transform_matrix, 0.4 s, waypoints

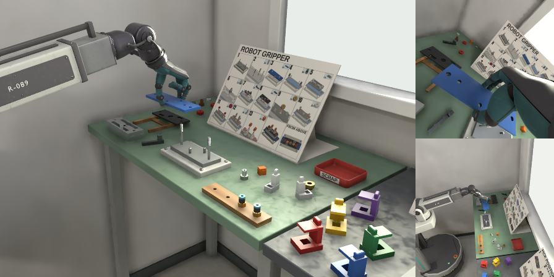R 680 -155 146, 0 3 -100, 96 -28 -1, 52, tips 15 13 122, 23 80 123, 6 80 123, -8 29 64, -17 31 57. Base. Camera -282 -968 529, 76 53 -38, 58 -82 0
matrix: 0.282 0.959 0.002 0.680 0.959 -0.282 0.027 -0.155 0.026 -0.005 -1.000 0.146; gripper: 0.052; thumb: 0.015 0.013 0.122; index: 0.023 0.080 0.123; middle: 0.006 0.080 0.123; ring: -0.008 0.029 0.064; little: -0.017 0.031 0.057
base: 0.000 0.000 0.000

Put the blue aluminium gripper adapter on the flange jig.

matrix: 0.297 0.955 -0.005 0.624 0.954 -0.297 0.034 -0.275 0.031 -0.015 -0.999 0.137; gripper: 0.037; thumb: 0.018 0.047 0.112; index: 0.022 0.060 0.121; middle: 0.006 0.062 0.118; ring: -0.008 0.029 0.063
